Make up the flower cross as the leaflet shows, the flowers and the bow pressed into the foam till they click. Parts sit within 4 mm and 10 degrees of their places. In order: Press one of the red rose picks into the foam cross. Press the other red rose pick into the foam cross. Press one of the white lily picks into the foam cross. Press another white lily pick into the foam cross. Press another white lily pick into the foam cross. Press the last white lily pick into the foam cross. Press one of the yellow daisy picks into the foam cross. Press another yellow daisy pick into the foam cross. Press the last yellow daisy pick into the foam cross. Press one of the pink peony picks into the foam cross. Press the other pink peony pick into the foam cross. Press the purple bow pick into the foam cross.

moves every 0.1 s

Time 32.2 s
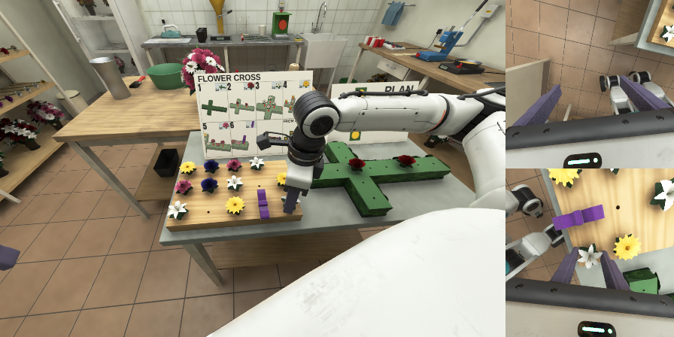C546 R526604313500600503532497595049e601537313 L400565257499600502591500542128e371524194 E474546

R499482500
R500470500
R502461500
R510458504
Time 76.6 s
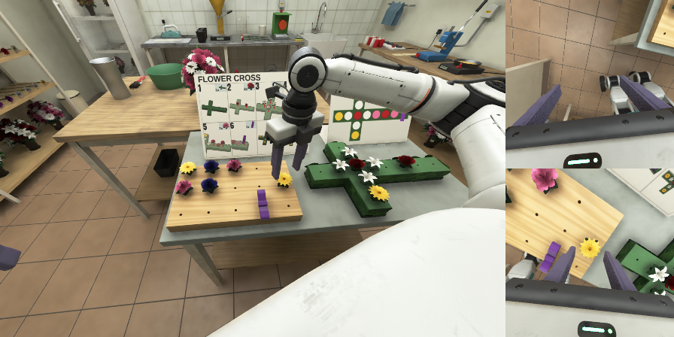C546 R525593332503600502589497545062e597536316 L400565257499600502591500542128e371524194 E474546

hold
hold
R500509501
R500519501
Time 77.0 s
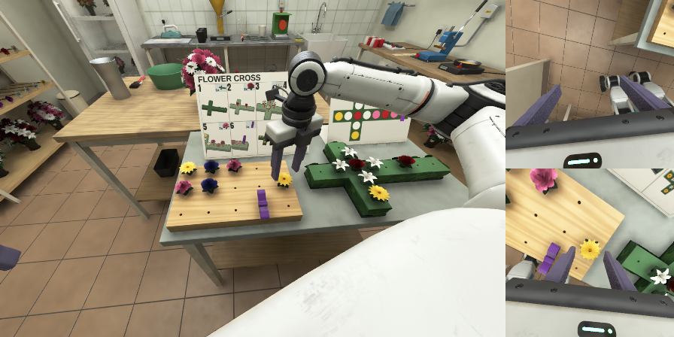C546 R525596332502600502589497545062e597536316 L400565257499600502591500542128e371524194 E474546

R501523500
R501521500
R500516501
R500511500
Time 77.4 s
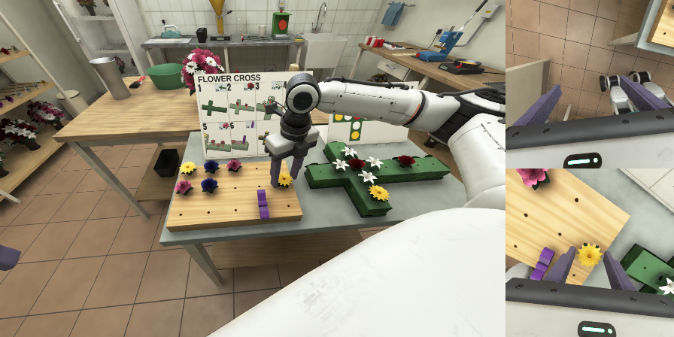C546 R525604333502600502589497545062e598540315 L400565257499600502591500542128e371524194 E474546

R500505500
hold
hold
R500500500500500500460
R500500500500500500460
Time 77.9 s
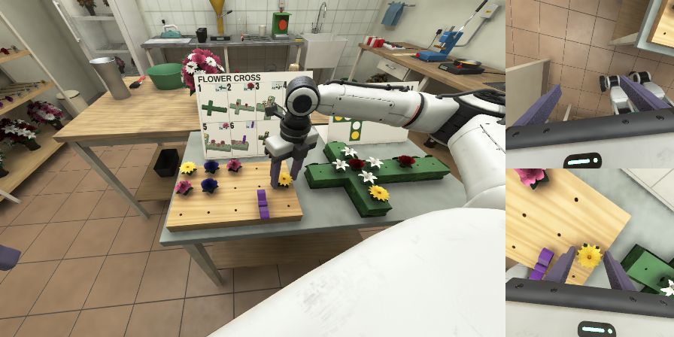C546 R525605333502600502589497545061e598540315 L400565257499600502591500542128e371524194 E474546

R500500500500500500460
R500500500500500500460
R500500500500500500490
R500500500500500500490
R500493500500500500490
